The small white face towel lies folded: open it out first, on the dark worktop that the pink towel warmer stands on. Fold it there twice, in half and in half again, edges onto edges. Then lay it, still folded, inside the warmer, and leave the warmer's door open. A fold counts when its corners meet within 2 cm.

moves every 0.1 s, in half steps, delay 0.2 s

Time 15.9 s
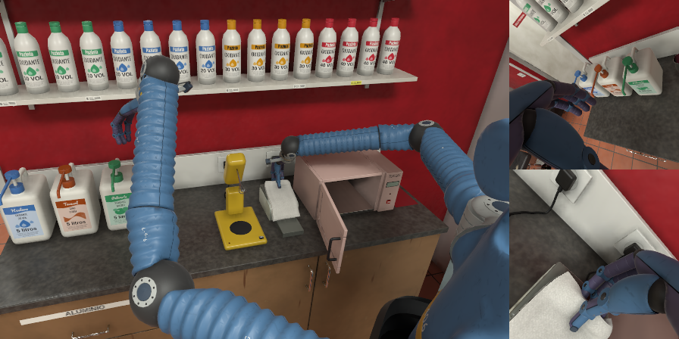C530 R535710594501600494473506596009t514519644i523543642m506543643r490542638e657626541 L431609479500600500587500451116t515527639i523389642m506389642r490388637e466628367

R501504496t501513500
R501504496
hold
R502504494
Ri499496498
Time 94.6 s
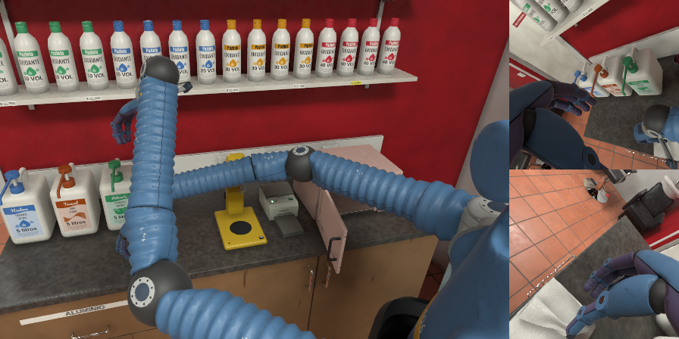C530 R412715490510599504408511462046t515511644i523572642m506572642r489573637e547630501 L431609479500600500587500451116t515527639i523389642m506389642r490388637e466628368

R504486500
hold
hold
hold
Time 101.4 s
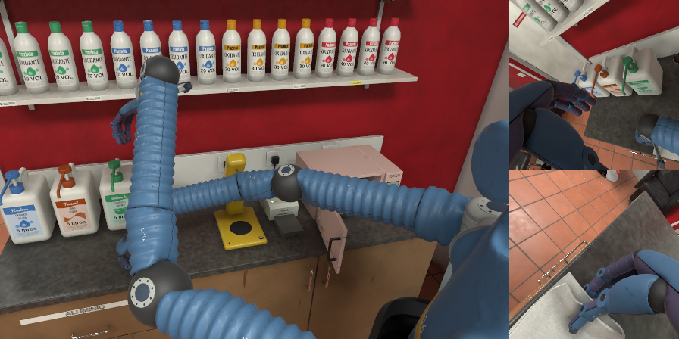C530 R409733488521597508409523467011t514517645i522542641m506543641r489542637e535642486 L431609479500600500587500451116t515527639i523389642m506389642r490388637e466628368

R506502500
R508502501t501511500
R509502499
R509502499i499495498
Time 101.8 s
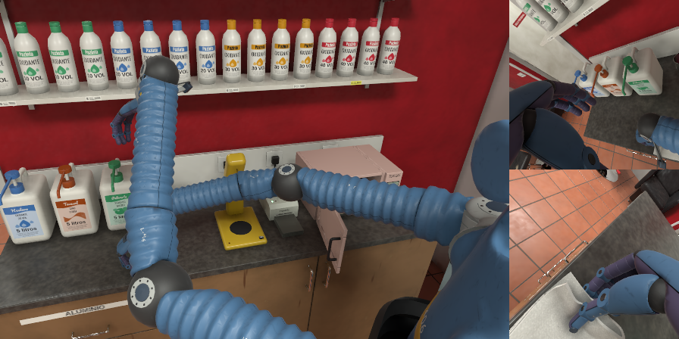C530 R409733488521597508409523466009t514519645i523543641m506543642r489542637e536641487 L431609479500600500587500451116t515527639i523389642m506389642r490388637e466628368

R509502499t501510501i499494498m499496499
R509502499
R509502499t501511501
R508502501i498494498m500496498
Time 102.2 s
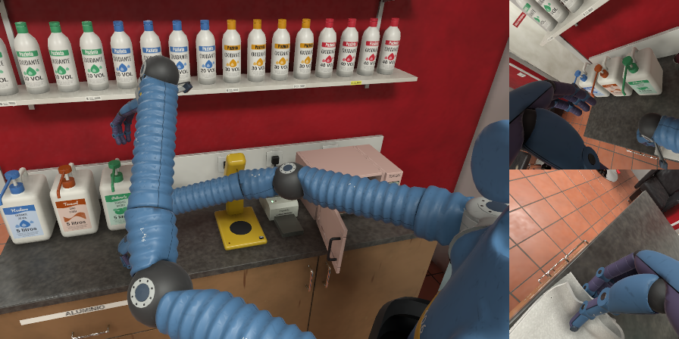C530 R410733489521597508409523467008t515519645i524543642m506543642r489542637e537641489 L431609479500600500587500451116t515527639i523389642m506389642r490388637e466628368

R508504501t501511500
R508504501
R508504501
R508502501i498494497m500496498
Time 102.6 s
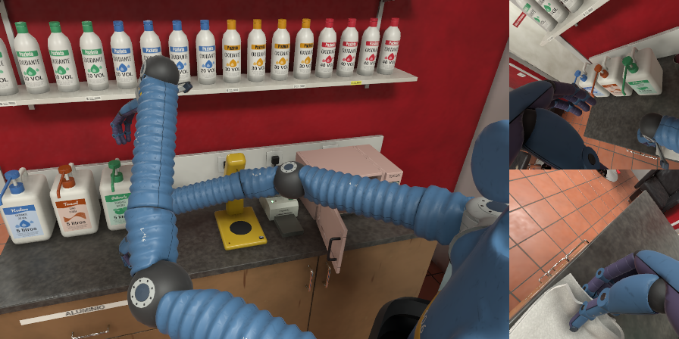C530 R411733489521597508409523467008t515519645i523542642m506543642r489542637e538641490 L431609479500600500587500451116t515527639i523389642m506389642r490388637e466628368

hold
hold
hold
R505498498499500502500
R507492498
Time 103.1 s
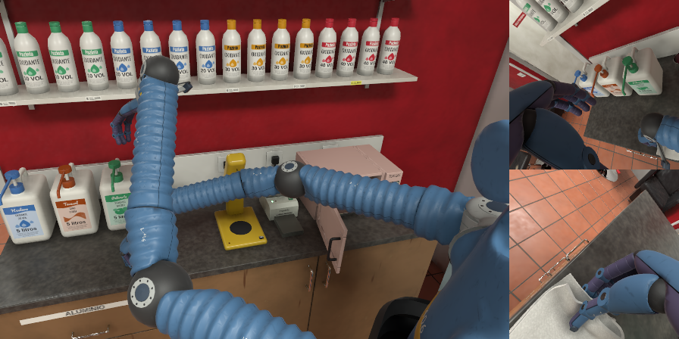C530 R411733489521597508409523467008t515519644i523542642m507542642r489542637e538641490 L431609479500600500587500451116t515527639i523389642m506389642r490388637e466628368

R509480499499500504500
R511468500497500507500e509488516
R514456503496500511500
R517450505494500515500t501511500m499495498
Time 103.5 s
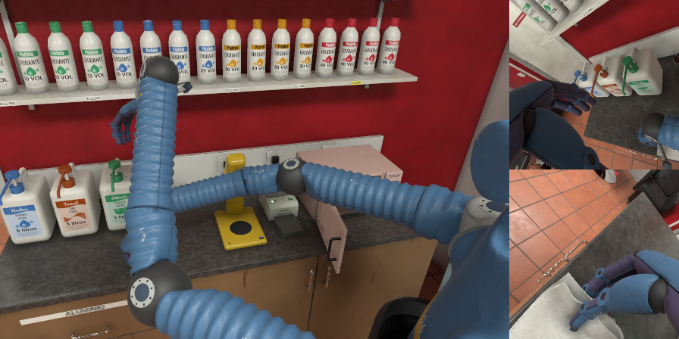C530 R412730489519598507408520466008t515519644i524542642m507543642r489542637e541638494 L431609479500600500587500451116t515527639i523389642m506389642r490388637e466628368

R522446504493500517500
R525448503493500517500
R520458504495500513500t501511500i498493497
R514472501497500507500
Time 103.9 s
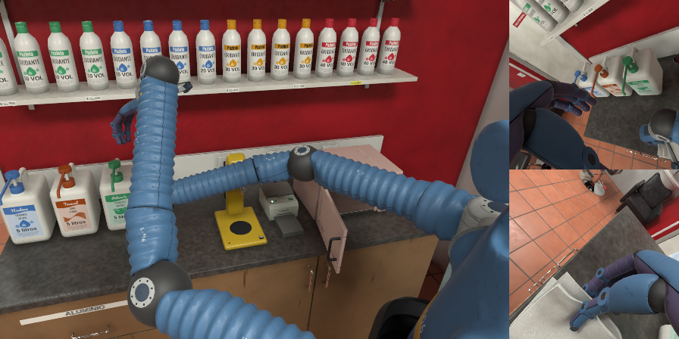C530 R416720491507600503406508466007t515520644i524542642m506543643r489542637e551632506 L431609479500600500587500451116t515527639i523389642m506389642r490388637e466628368

R505486498499500504500
R501492496t500511500i497493497
hold
hold
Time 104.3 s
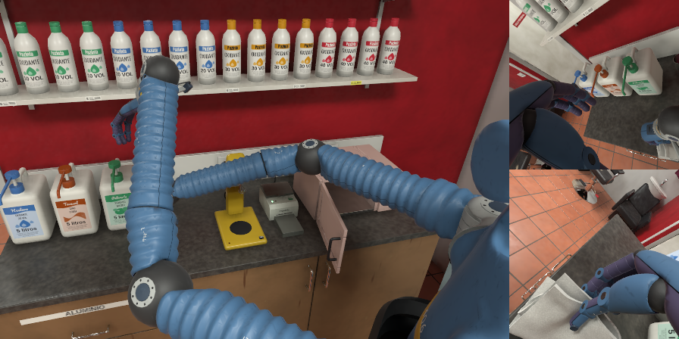C530 R417717491503600501406503466007t515520644i524542643m506543643r489542637e555631509 L431609479500600500587500451116t515527639i523389642m506389642r490388637e466628367

hold
R497504497501500496500e482510480
R491516495503500493500e466514467
R483532489506500485500
